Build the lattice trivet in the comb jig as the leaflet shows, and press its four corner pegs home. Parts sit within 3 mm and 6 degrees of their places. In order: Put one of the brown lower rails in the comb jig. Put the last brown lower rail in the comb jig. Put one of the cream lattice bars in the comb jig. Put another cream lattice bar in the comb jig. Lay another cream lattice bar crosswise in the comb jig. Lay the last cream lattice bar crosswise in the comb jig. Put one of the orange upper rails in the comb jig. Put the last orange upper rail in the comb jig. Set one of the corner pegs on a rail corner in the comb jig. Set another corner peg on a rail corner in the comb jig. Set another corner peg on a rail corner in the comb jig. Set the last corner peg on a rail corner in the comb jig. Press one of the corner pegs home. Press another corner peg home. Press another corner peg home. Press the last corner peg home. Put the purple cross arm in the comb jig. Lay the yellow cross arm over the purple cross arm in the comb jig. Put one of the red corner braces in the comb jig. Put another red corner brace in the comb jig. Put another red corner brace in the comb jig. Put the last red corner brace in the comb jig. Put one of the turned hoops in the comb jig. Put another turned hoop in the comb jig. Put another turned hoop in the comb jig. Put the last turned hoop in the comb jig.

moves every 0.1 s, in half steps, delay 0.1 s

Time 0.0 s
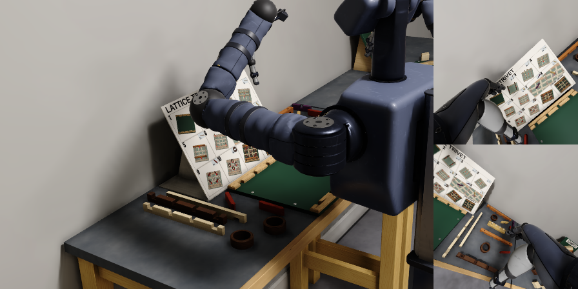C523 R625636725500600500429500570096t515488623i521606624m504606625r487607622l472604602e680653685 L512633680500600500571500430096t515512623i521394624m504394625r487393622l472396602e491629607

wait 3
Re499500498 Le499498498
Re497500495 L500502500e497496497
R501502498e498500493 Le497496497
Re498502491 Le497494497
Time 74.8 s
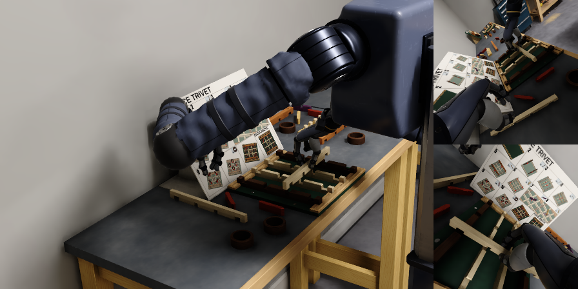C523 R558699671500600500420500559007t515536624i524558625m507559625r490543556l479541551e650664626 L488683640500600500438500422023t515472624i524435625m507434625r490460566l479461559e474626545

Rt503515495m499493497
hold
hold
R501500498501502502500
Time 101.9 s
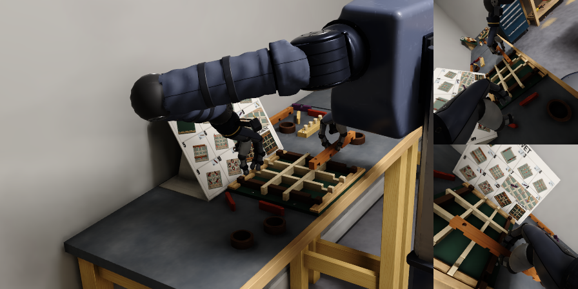C523 R579693686500600500420500560013t515533624i524561625m506561625r490543556l478542551e668656635 L515681632500600500436500423024t515472624i524434626m506434626r490460566l479461559e465600550

R481500418
R480500420
R483500427
R484504436
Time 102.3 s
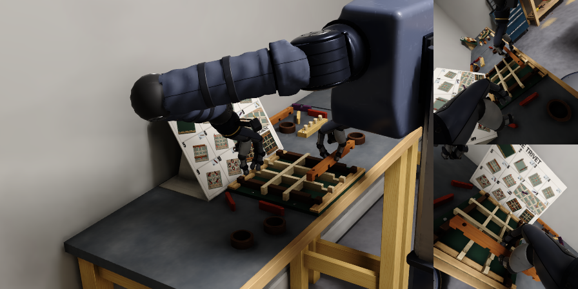C523 R575693668500600500420500560013t515533624i524561625m506561625r490543556l478542551e666657621 L515681632500600500436500423024t515472624i524434626m506434626r490460566l479461559e465600550

R489514456
R496522478
R500524494
R502522501
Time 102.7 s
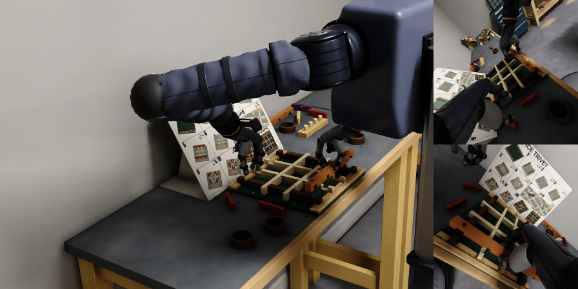C523 R573697660500600500420500560013t515533624i524561625m506561625r490543556l478542551e665657612 L515681632500600500436500423024t515472624i524434626m506434626r490460566l479461559e465600550

R502516501
R501510498
R500504500
R500502500
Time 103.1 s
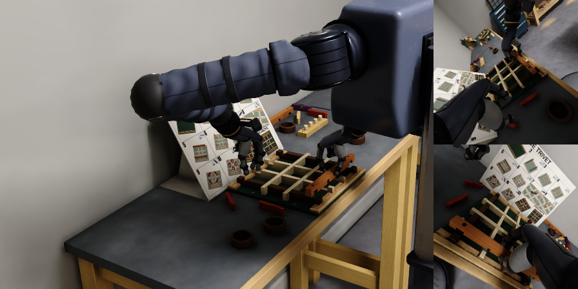C523 R573700660500600500420500560013t515533624i524561625m506561625r490543556l478542551e665656612 L515681632500600500436500423024t515472624i524434626m506434626r490460566l479461559e465600550

hold
hold
hold
R501500498502500501500
R501502498503500503500t502514496m499492496
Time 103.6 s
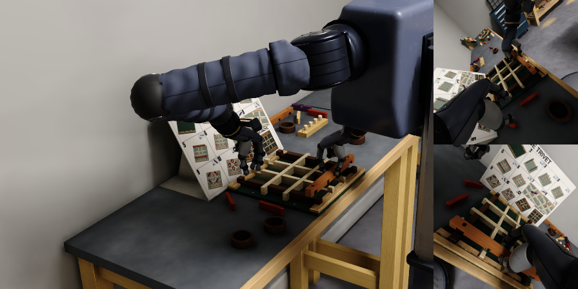C523 R573700660500600500420500560013t515533624i524561625m506561625r490543556l478542551e665656612 L515681632500600500436500423024t515472624i524434626m506434626r490460566l479461559e465600550

R501506496503500503500
R501506498503500503500 L500500500
R500506500
R500506500
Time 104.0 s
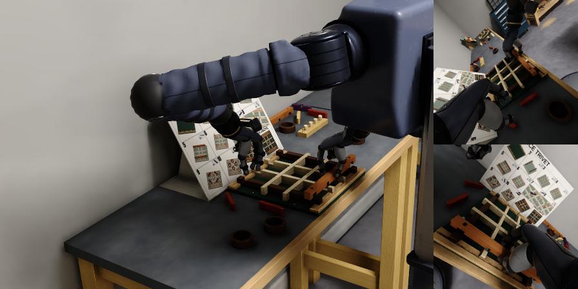C523 R573701659498600502420497559013t515532624i524561625m506560624r490543556l478542551e666655610 L515681632500600500436500423024t515472624i524434626m506434626r490460566l479461559e465600550

R500504500
R498504499
R501504498
R501504498t501515495
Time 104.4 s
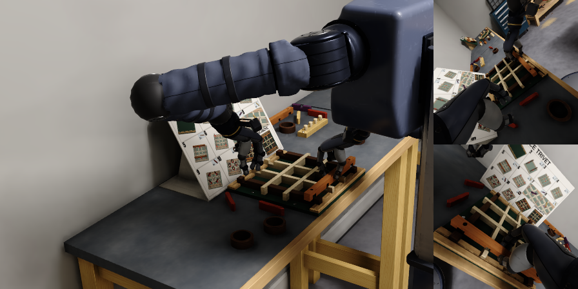C523 R573702659498600502420497559013t515532624i524561625m506560624r490543556l478542551e666655610 L515681632500600500436500423024t515472624i524434626m506434626r490460566l479461559e465600550

R500504500
R500504500
R500506500
R502506501
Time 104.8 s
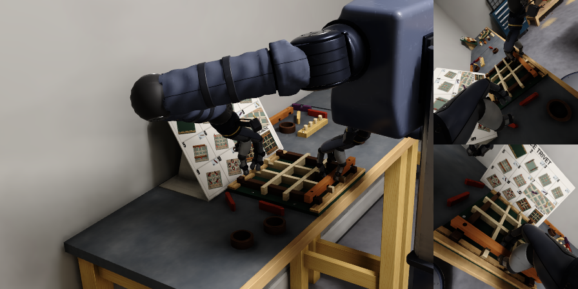C523 R573703659498600503420497559013t515532624i524561625m506560624r490543556l478542551e666655610 L515681632500600500436500423024t515472624i524434626m506434626r490460566l479461559e465600550

R502506501
R500506500
R500506500
R500508500e503498505
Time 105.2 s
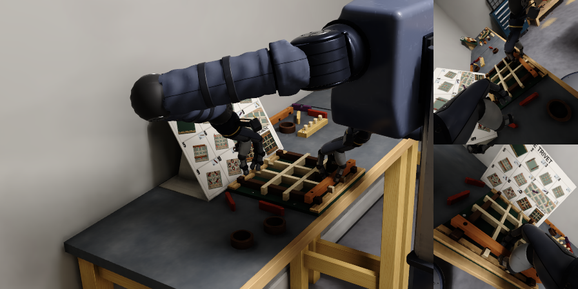C523 R573705659498600503420497559013t515532624i524560625m506560624r490543556l478542551e666655610 L515681632500600500436500423024t515472624i524434626m506434626r490460566l479461559e465600550

R500510500t501516495e502498507
R500512500e501500502
R502514501t501518494i498492497m500492497e500502500
R502516499e500502500
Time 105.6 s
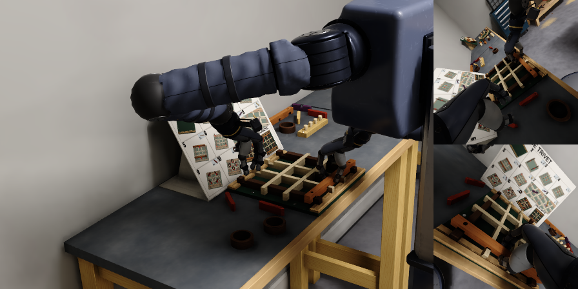C523 R573705659497600503420496560013t515532624i524560625m506560624r490543556l478542551e667655611 L515681632500600500436500423024t515472624i524434626m506434626r490460566l479461559e465600550

R502518499t501519494e498500499
R502518501m500492497e498500499
R502516501t502520493i499491497m500491496e498500499
hold
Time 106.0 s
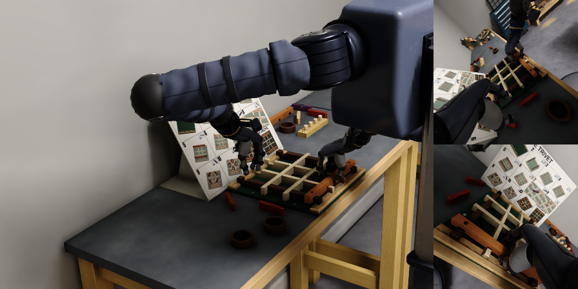C523 R573706659497600503420496559012t515532624i523560624m506560624r490543556l478542551e667655610 L515681632500600500436500423024t515472624i524434626m506434626r490460566l479461559e465600550

hold
R502508501
R502502501m499492497
R502498501
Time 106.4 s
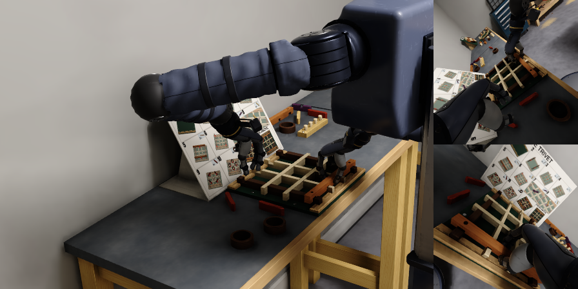C523 R573706659497600503420496560012t515532624i523560624m507560624r490543556l478542551e667655610 L515681632500600500436500423024t515472624i524434626m506434626r490460566l479461559e465600550

R500494500
R500494500
R500494500500498500500
Rt501518494i499492498
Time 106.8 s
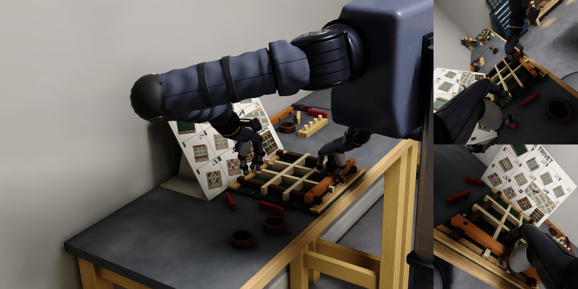C523 R573705659498600502420497559013t515532624i523560625m506560624r490543556l478542551e667655611 L515681632500600500436500423024t515472624i524434626m506434626r490460566l479461559e465600550

hold
R500500500
Rt501517494i499492497
Rt501516495m499492497
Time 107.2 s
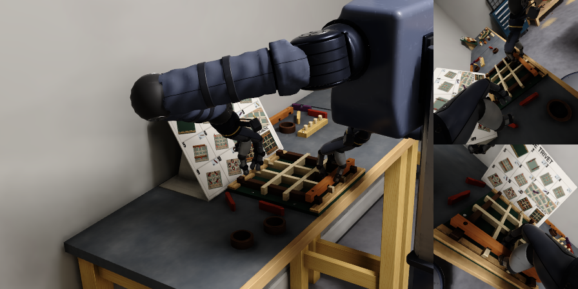C523 R573705659498600502419497559013t515532624i523560625m506560624r490543556l478542551e667655611 L515681632500600500436500423024t515472624i524434626m506434626r490460566l479461559e465600550

Ri499493497m499493497
hold
Ri499493498
R500500500501500498500m500492497
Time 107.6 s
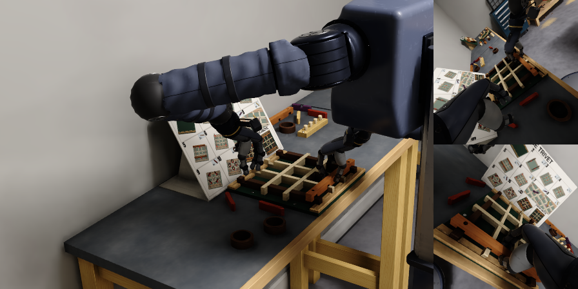C523 R573705659498600502419497559013t514532624i523560625m506560624r490543556l478542551e667655611 L515681632500600500436500423024t515472624i524434626m506434626r490460566l479461559e465600550

Rt502517495
hold
R500502500
R500504500t501515495
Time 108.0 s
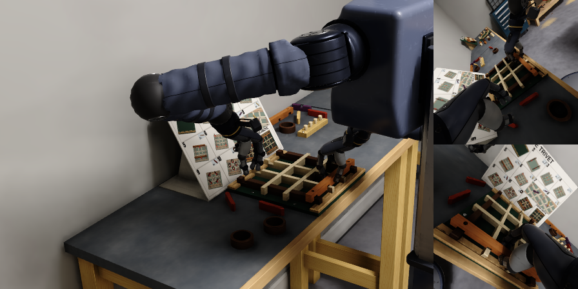C523 R573705659499600503419497559013t515533624i524561625m506561625r490543556l478542551e667655611 L515681632500600500436500423024t515472624i524434626m506434626r490460566l479461559e465600550

R500506500t501514496i499493498m500493497
R500506500t501513496i499494498
R500504500t501512496
R500504500m499494497
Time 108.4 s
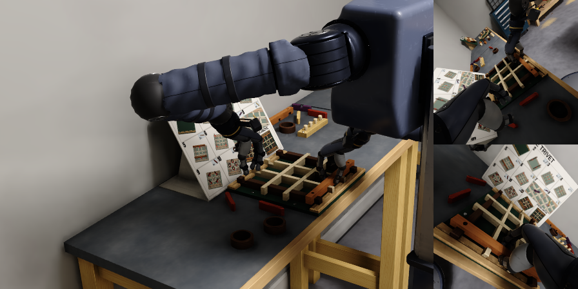C523 R573706659499600503419497559013t515532624i524561625m507561625r490543556l478542551e667655611 L515681632500600500436500423024t515472624i524434626m506434626r490460566l479461559e465600550

R500504500t501511496i499495498
R500504500t501512496
R500504500t501514495i499494498m500493497
R500504500t502518494i499492497m500492496
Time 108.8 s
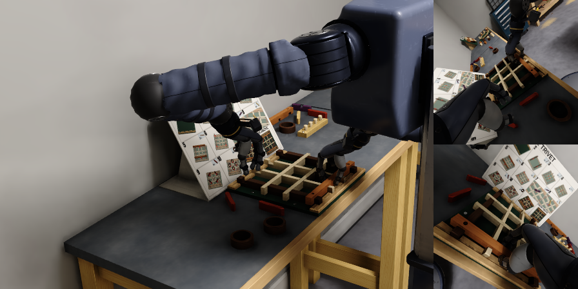C523 R573707659499600503419497559013t515532624i523560625m506560624r490543556l478542551e666655611 L515681632500600500436500423024t515472624i524434626m506434626r490460566l479461559e465600550

Rt502520493i499491497m500491496
Rt502520493
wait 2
R500502500t501510497i499495499m500495498
Rt500499500i499500500m500499500
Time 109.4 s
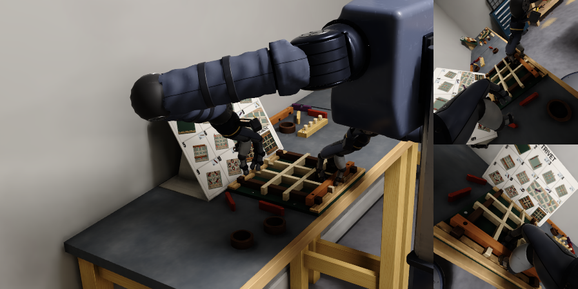C523 R573707659499600503419497559013t515532624i524560625m507560624r490543556l478542551e666655611 L515681632500600500436500423024t515472624i524434626m506434626r490460566l479461559e465600550

Rt500498500i500501500m500501500
Rt500497500i500503500m500503500
Rt500496500i501504500m500504500
Rt500496500i500504500m500504500
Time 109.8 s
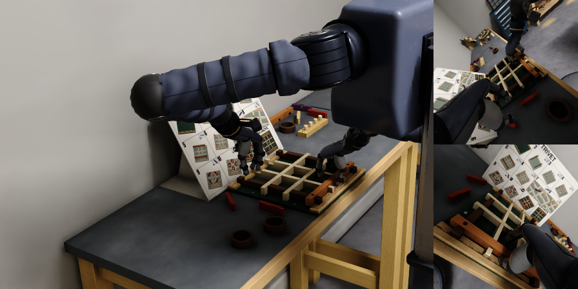C523 R573707659499600503419497559016t515531624i523562625m507562625r490543556l478542551e666655611 L515681632500600500436500423024t515472624i524434626m506434626r490460566l479461559e465600550

Rt500495500
hold
Rt500496501
Rt500496501
R500498500
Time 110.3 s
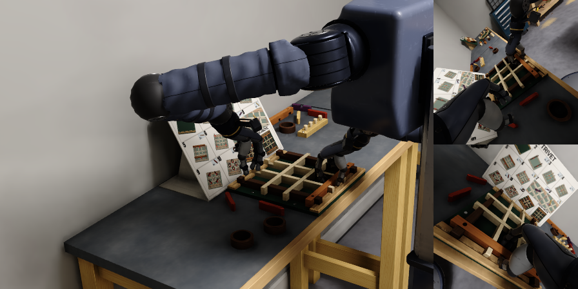C523 R573708659499600503419497559023t514527623i523566625m507566625r490543556l478542551e666655611 L515681632500600500436500423024t515472624i524434626m506434626r490460566l479461559e465600550

R501492498
R500480500m500501500r500500501l500500501
R502468501t500501500i500501500m500502500r500500503l500498504
R501462502i500502500r500499503l500499503
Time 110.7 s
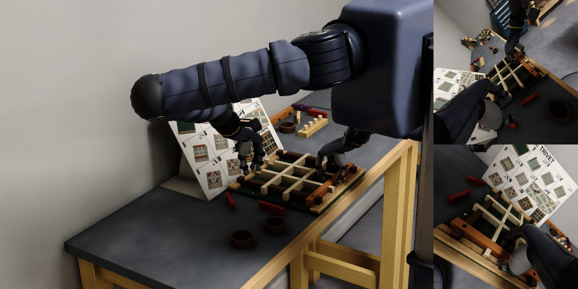C523 R573705659499600503419497559027t514524624i523566625m507566625r490543556l478542551e666655611 L515681632500600500436500423024t515472624i524434626m506434626r490460566l479461559e465600550

R501458504r500498507l501498505
R502458515r500499504l500500503
R507462529r500500504l500500503
R511466544498502499500r500500502l500500502
